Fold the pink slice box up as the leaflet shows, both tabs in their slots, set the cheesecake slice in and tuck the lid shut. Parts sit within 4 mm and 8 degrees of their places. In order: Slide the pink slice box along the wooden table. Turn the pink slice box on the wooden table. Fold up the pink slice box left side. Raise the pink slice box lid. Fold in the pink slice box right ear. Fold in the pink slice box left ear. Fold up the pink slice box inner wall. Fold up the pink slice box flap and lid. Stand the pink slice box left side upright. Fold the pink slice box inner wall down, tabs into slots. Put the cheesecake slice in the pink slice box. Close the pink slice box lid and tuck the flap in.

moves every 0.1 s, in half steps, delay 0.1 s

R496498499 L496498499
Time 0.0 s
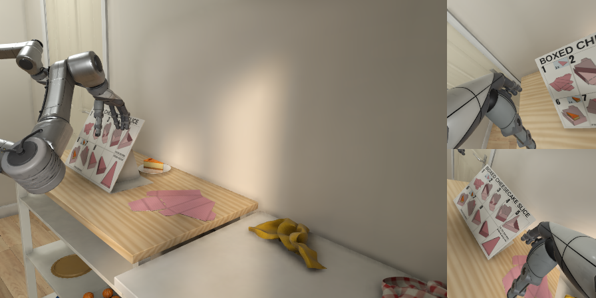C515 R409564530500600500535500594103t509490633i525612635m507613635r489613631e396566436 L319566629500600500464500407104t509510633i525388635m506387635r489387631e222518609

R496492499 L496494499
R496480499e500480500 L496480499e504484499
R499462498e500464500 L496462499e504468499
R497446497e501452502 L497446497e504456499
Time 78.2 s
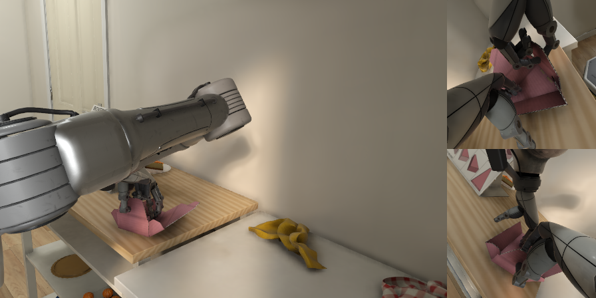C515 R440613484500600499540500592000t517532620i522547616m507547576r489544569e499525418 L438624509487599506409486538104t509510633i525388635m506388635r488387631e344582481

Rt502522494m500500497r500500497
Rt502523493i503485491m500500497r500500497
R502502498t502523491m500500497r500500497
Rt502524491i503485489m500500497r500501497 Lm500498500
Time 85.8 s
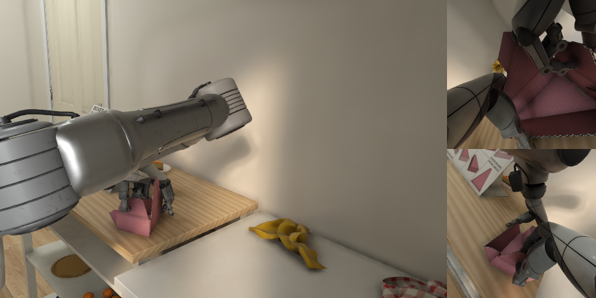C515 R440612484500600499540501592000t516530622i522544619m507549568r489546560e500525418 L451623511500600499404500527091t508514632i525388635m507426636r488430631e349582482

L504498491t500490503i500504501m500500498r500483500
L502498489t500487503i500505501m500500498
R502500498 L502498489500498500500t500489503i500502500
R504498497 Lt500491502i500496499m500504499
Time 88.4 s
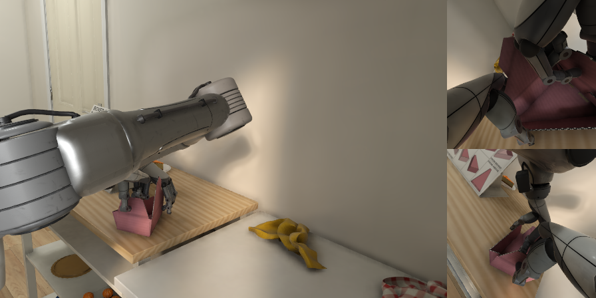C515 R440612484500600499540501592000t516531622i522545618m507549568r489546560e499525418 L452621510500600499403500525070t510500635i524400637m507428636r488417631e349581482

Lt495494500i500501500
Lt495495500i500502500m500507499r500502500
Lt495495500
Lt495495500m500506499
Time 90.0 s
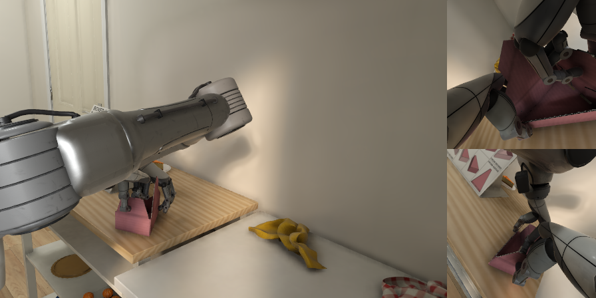C515 R440612484500600499540501592000t516531622i522544618m507549568r489546560e500525418 L452621510500600499403500525044t512488634i524416635m507441637r489426631e349582482

Rt502506499 Lt495491499m499507498r500502500
Rt502507498 Lt495491499m499507497
Rt502507499 Lt495491499m499508496
Rt502508498 Lt495491499r500502500
Rt502507499 Lt495491499
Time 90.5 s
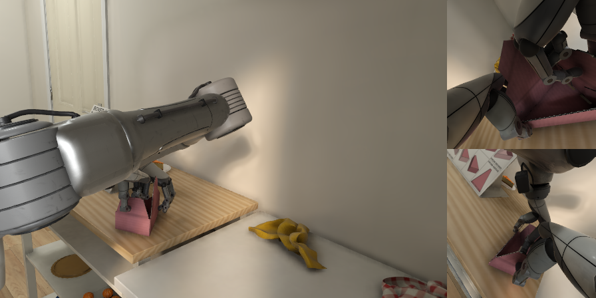C515 R440612484500600499540501592000t516530622i522544618m507549568r489546560e499525418 L452621510500600500403500525044t512488634i524416635m506441637r489428631e349582482

Rt502507498 Lt494491499m500508497
R502498500502500500500t502505499 Lt494491499r500502500
R500494502507498495500t501502500i500499500 Lt494491499
R501490506514496489500t500499500i500501500 Lt494491499
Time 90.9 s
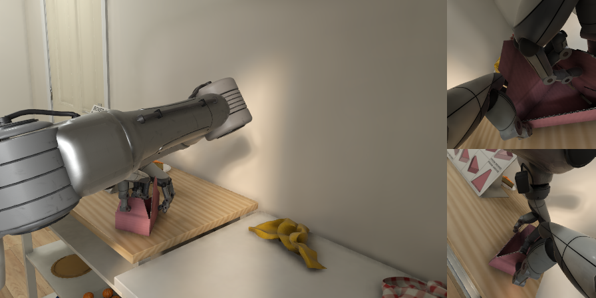C515 R440611484502600502539497592001t516529622i522544618m507549568r489546560e499525418 L452621510500600500403500525043t512488634i524416635m507442637r489431631e349581482

R499486508518494487500 Lt494491499r500501500
R498486509520494486500i500502501 Lt494492499r500501500
R498488509520494486500t500502499e487500508 Lt494492499
R498490509520494486500t500501499i500503501 Lt494492499r500501500
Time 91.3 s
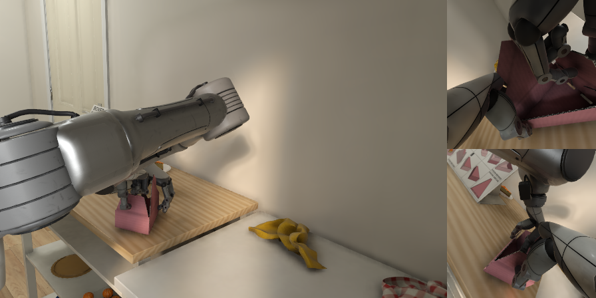C515 R440609487510599514535484592007t515524623i522546619m507549568r489546560e497525419 L452621510500600500403500525042t512488634i524416635m507442637r489432631e349581482

R498488509520494486500t500499499i499510503m500499503r500499503 Lt494492499r500501500
R497490507518494487500t499494500i499520504m500499506r500499506 Lt495487499i500505500m499510497
R499490504514494489500t498490504i497525504m500500507r500499507 Lt495487499r500501500
R500492502511496492500t497483507i496523502m500500507r500499506 Lt495487499r500501500
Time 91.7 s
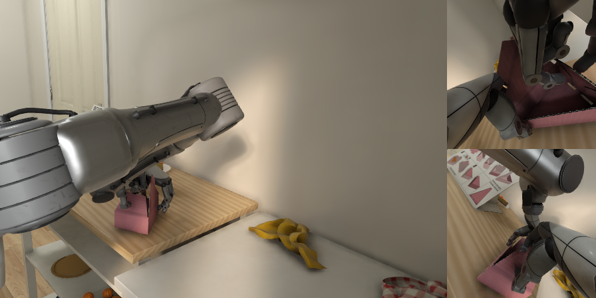C515 R440607489518595526529470591023t514517623i521565623m507548573r489545565e495525421 L452621510500600499403500526039t512487634i524420635m506443638r489433631e349581482

Rt496483508i496518501m500500506r500499505 Lt495487499
R500498498t497486506i497513503m500499505r500499504 Lt495487499r500501500
R500498498502500500500t499493502 Lt495487499r500501500
Rt500502502 Lt495487498
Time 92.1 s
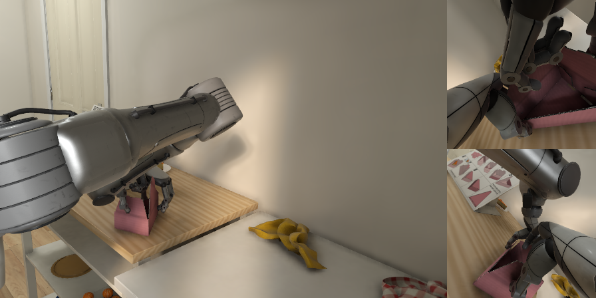C515 R440606490520594529527466590051t510499632i516585626m507547580r489544571e495526421 L452621510500600499403500526039t512487634i524421635m506443638r489434631e349581482

Lt495487498r500501500
Rt501506501 Lt495487498
Rt501506500 Lt495487499r500501500
R501500496t501505500 Lt495487499r500501500
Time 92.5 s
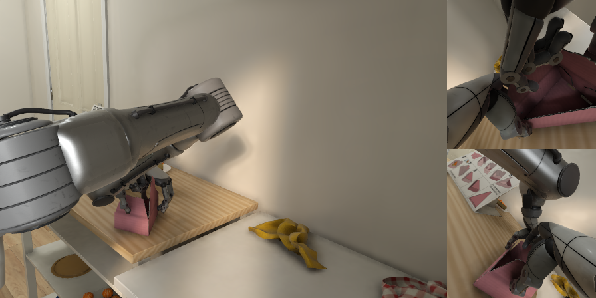C515 R440606490520594529527466590045t511505633i516585626m507547580r489544571e495526421 L452621510500600499403500526039t512487634i524421635m506443638r489435631e349581482

Lt495487499
Lt495487498m500510495r500501500
Lt495487498
Lt495487498m500509496r500501500
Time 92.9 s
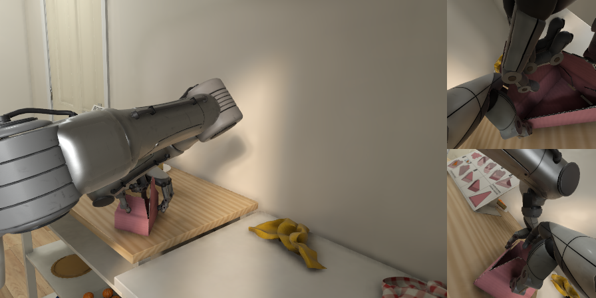C515 R440607489520594529527466590044t511506633i516585626m507547580r489544571e495526421 L452621510500600499403500525039t512487634i524421635m508443638r489436631e349581482

Lt495487498m499508496
Lt495487498r500501500
Lt495487498
Lt495488498m499509496r500501500
Lt495488499
Rt500501500 Lt495488499r500501500
Lt495488499
Lt495488499r500501500
Rt500501500 Lt495488499
Lt495488499r500501500
Rt500500499 Lt495488499
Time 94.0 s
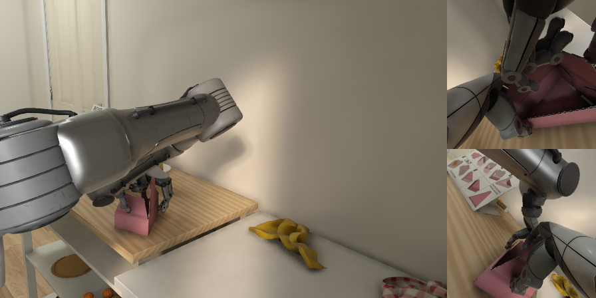C515 R440606489520594529527466590044t511505633i516585626m507547580r489544571e495526421 L452621510500600499403500525039t512487634i524421635m508443638r489439631e349581482

Lt495488499r500501500
Lt495488498
Rt500501500 Lt495487498
Lt495488498
Rt500502501 Lt495488499
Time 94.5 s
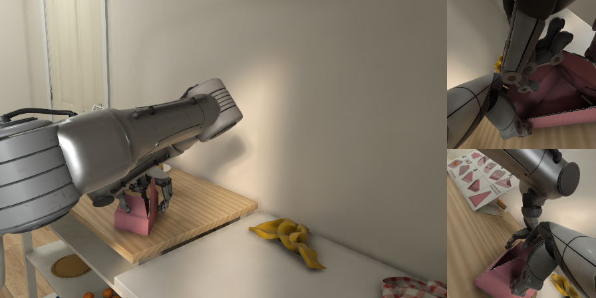C515 R440607489520594529527466590045t511505632i516585626m507547580r489544571e495526421 L452621510500600499403500525039t513487634i524421635m508443638r489439631e349581482

R497496494504500499500 Lt495488499
R492494491511500496500 Lt495488499
R488494490513500496500e487506508 Lt495487499m498510496
R491494496509500496500 Lt495487499
R497494505506500499500t500500501 Lt495487498
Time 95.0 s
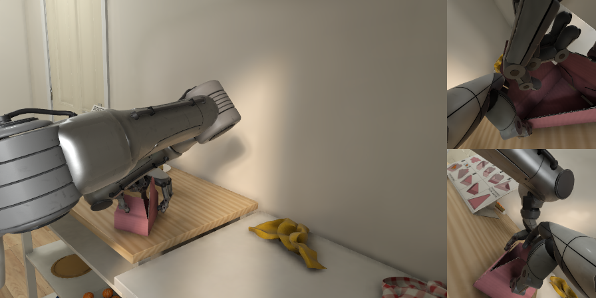C515 R439605489522591535526460588044t511506633i516585626m507547580r489544571e493527422 L452621510500600499403500525039t512487634i524421635m507443638r489439631e349581481

R504496511t500501501 Lt495488498m500511494
R507498517 Lt495488498m500510495
R509500517t500502500 Lt495487499m500509496
R507504515t500503500 Lt495487499
